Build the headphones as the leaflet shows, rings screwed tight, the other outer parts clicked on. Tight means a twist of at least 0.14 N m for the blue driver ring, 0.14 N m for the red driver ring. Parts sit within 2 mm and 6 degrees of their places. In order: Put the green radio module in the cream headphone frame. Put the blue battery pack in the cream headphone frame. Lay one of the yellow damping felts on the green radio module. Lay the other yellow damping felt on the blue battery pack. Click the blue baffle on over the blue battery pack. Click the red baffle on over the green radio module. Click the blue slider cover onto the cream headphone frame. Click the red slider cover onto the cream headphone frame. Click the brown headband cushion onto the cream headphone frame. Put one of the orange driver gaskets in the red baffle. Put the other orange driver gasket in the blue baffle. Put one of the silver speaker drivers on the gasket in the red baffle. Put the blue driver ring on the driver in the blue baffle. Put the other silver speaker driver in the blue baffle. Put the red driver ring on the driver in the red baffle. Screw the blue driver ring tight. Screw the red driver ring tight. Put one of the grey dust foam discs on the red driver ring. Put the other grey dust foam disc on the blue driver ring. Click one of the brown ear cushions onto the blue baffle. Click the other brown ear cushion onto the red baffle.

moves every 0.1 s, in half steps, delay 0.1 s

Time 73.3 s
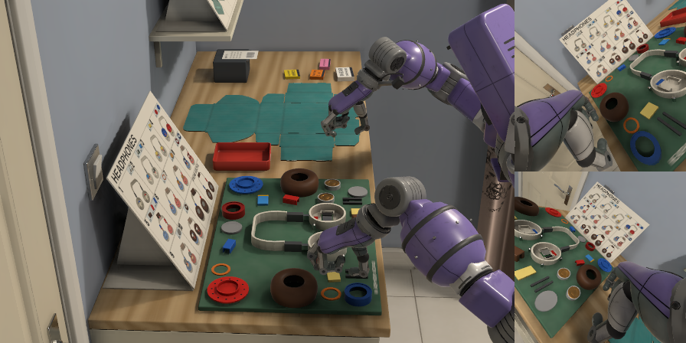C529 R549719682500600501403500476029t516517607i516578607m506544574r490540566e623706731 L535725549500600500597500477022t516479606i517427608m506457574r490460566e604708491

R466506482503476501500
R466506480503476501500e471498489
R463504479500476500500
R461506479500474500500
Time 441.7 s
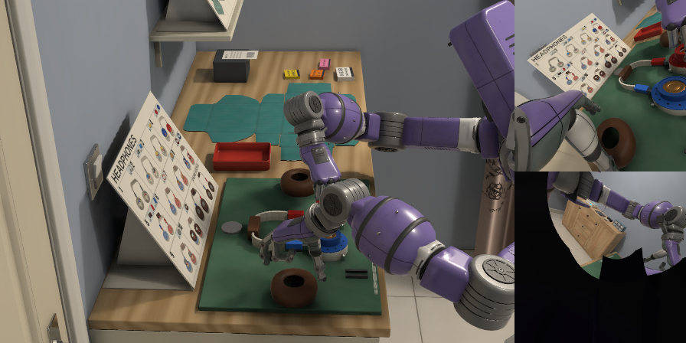C529 R536734630501600500534500406047t515515624i524577625m506576625r490543556e577719688 L515729563497600501586503449096t515512623i523396625m507394625r490459566e590699501

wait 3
R501500502
hold
R501502502
R501502502
R501502502
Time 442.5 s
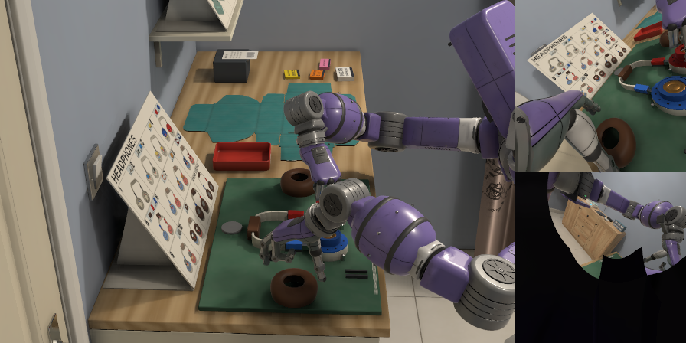C529 R536734630501600500534500406047t515515624i524577625m506576625r490543556e577719688 L515729563497600501586503449096t515512623i523396625m507394625r490459566e590699501

R500502500
R500502500e501494504
R501502502
R501502502
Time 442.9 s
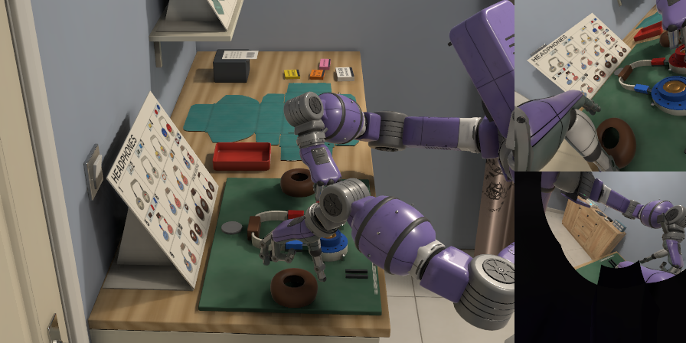C529 R536735630501600500534500406047t515515624i524577625m506576625r490543556e577719689 L515729563497600501586503449096t515512623i523396625m507394625r490459566e590699501

hold
R500504500
hold
R500500500
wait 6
R501502502500512500500
R501502502500528500500
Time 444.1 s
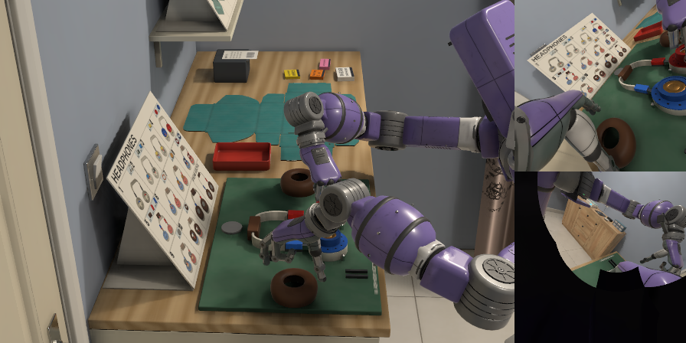C529 R536735630501600500534500406047t515515624i524577625m506576624r490543556e577718689 L515729563497600501586503449096t515512623i523396625m507394625r490459566e591699501

R501502502500538500500
R499502503500540500500
R499502503500540500500t503516498i499493500
R499502503500542500500
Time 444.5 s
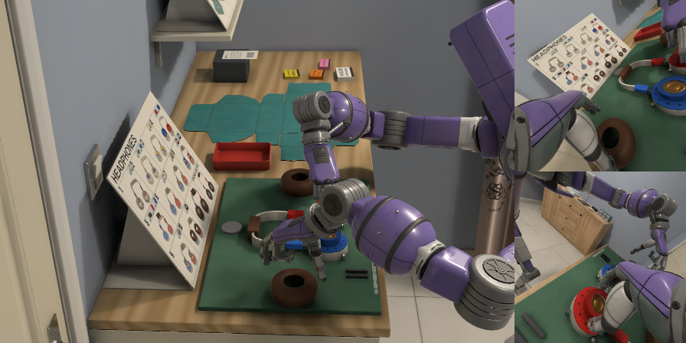C529 R536735630501600500511500401047t514515624i524577625m506576624r490543556e580720694 L515729563497600501586503449096t515512623i523396625m507394625r490459566e591699501

R501502502500542500500
R501504502500540500500
R501504502500540500500
R501502502499540498500
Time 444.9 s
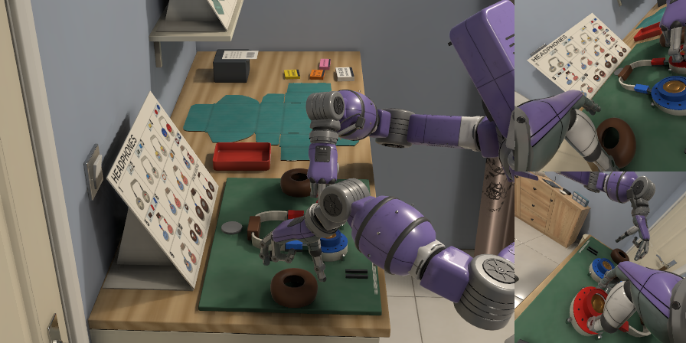C529 R536735630501600499482500402046t515515624i524577626m506577625r490543556e584721699 L515729563497600501586503449096t515512623i523396625m507394625r490459566e591699501

R500502500499540498500
R501504502500540500500
R501504502500540500500
R500502500502540499500
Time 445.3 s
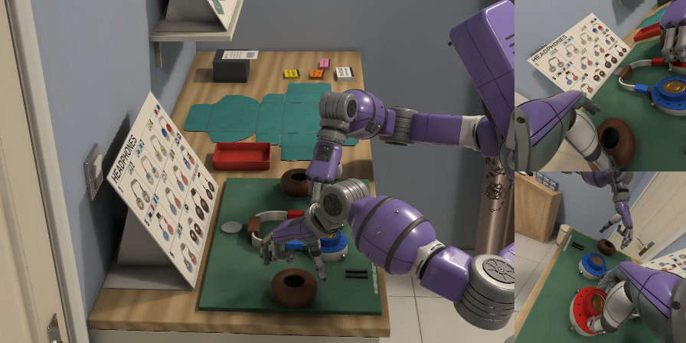C529 R536735630501600499455499411046t516515625i524578626m506577625r490543556e586722703 L515729563497600501586503449096t515512623i523396625m507394625r490459566e591699501

R501502502502540499500
R501502502500540500500
R501504502500540500500
R501502502500540500500t500515498i498491499
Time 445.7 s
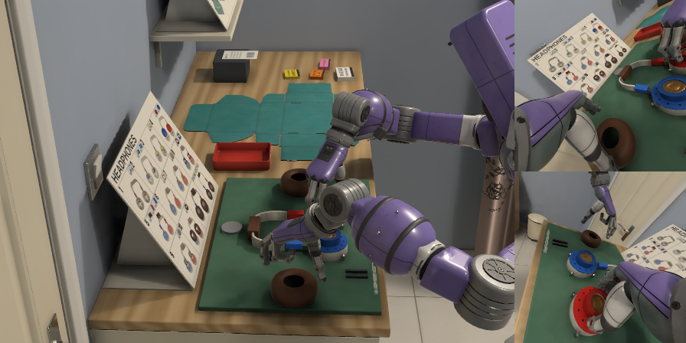C529 R536735630500600499431499428046t516515625i524578626m506577625r490543556e588721704 L515729563497600501586503449096t515512623i523396625m507394625r490459566e591699501

R500502500502540499500
R500502500502540499500
R501502502502540499500
R501502502500540500500
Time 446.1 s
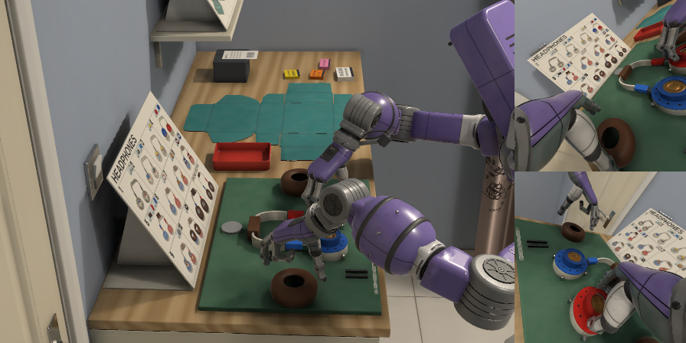C529 R536735630500600499413499450046t516515625i524577626m506577625r490543556e587720704 L515729563497600501586503449096t515512623i523396625m507394625r490459566e591699501

R501504502500540500500
R501502502500540500500
R501502502502540499500
R501502502502540499500
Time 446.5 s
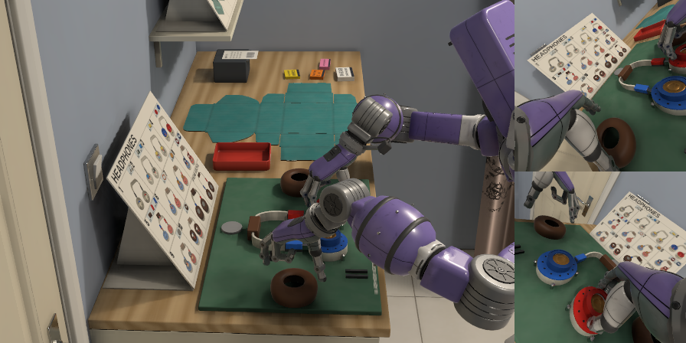C529 R536735631499600498403499477046t516515625i524578626m506577625r490543556e585720701 L515729563497600501586503449096t515512623i523396625m507394625r490459566e591699501

R501502502502540499500
R501504502499540498500
R501502502499542498500
R501502502502540499500
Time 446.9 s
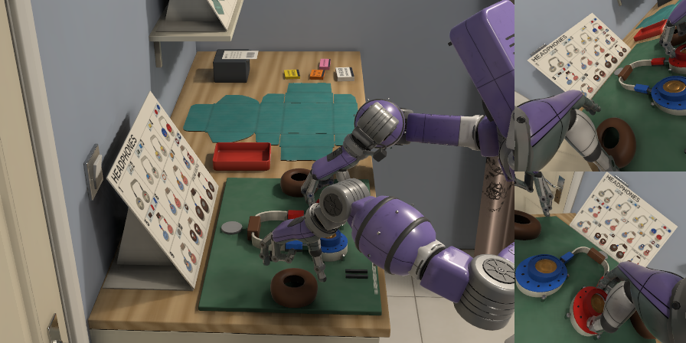C529 R536735631499600498400499505046t516515625i524578626m506577625r490543556e581719696 L515729563497600501586503449096t515512623i523396625m507394625r490459566e591699501

R501502502502540499500
R501502502502540499500
R501502502502540499500t499515497m501493499
R501502502500540500500
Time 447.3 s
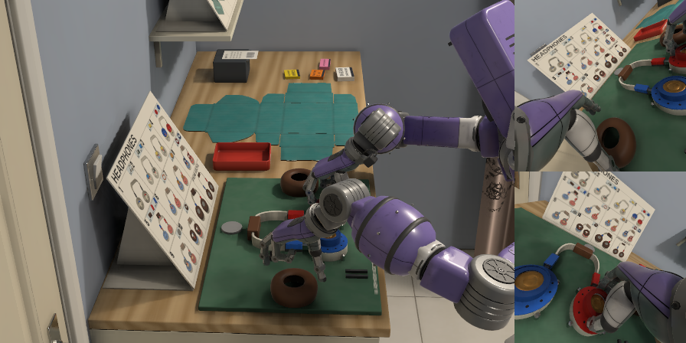C529 R536735631499600499406499534046t516515625i524577626m506576625r490543556e578717690 L515729563497600501586503449096t515512623i523396625m507394625r490459566e591699501

R501502502499540498500
R501502502499540498500
R501502502499526498500
R501502502499510498500
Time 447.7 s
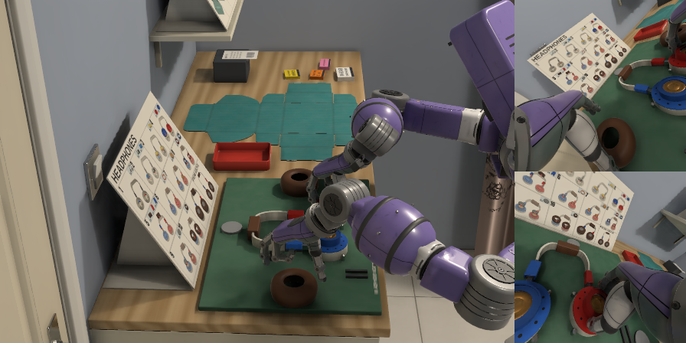C529 R536735631498600499420499560047t516515624i524577626m507576625r490543556e576703687 L515729563497600501586503449096t515512623i523396625m507394625r490459566e591699501

hold
hold
hold
R500500500500500500500t500509499i499496499m500496499
R501500502t500502500i500499500m500499500
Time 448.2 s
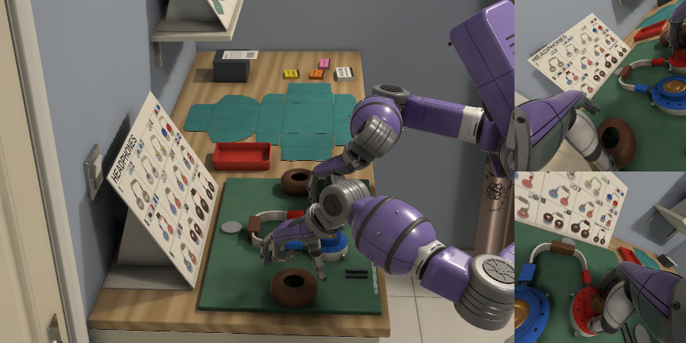C529 R536735631499600499423499563047t515514624i524577626m507576625r490543556e576701687 L515729563497600501586503449096t515512623i523396625m507394625r490459566e591699501

R501502502t500499500i500501500m500501500e503486503
Rt500499500i500502500m500502500
Rt500498500i500502500m500502500
Rt500498500i500503500m500503500
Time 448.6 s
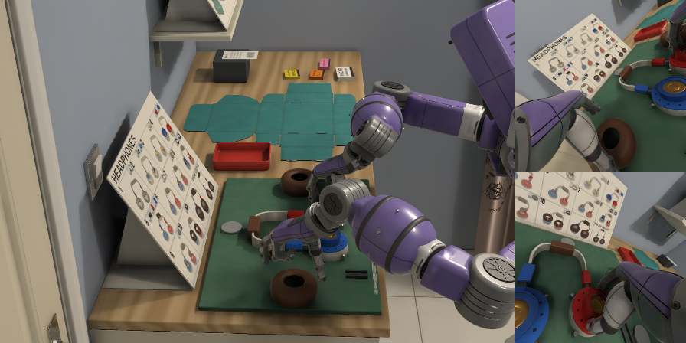C529 R536735631498600499423499564051t516512624i524579626m507578625r490543556e576699687 L515729563497600501586503449096t515512623i523396625m507394625r490459566e591698501

Rt499493500i500508500m500508500r500499503
Rm500508500r500498506
Rt499497500r500497507
Rr500498506
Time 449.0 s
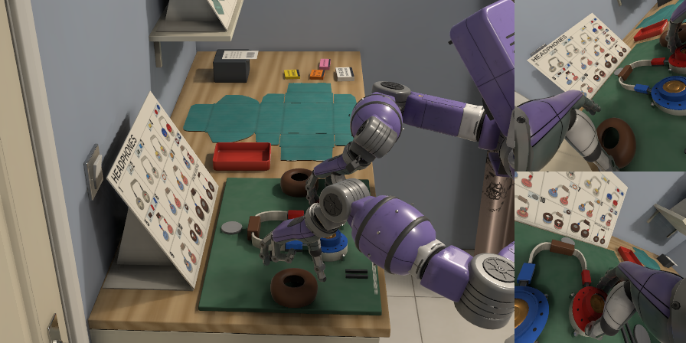C529 R536735631499600499423499563064t515506624i524586626m507585625r490541560e576699687 L515729563497600501586503449096t515512623i523396625m507394625r490459566e591698501

Rt500501500r500499504
R502500499r500500503
R502498499500494500500e504482505
R500500500500480500500e513468519
